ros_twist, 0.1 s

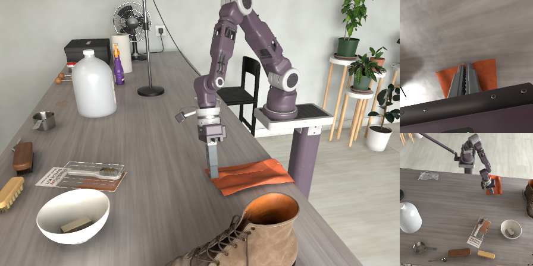R 433 255 17, -1 37 -93, 0 -93 -37, 3. Camera 631 966 510, -19 -88 -44, -98 22 0

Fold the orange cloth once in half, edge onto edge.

twist: {linear: {x: 0.143, y: -0.001, z: -0.009}, angular: {x: 0.00, y: 0.00, z: 0.00}}
gripper: {position: 0.006}
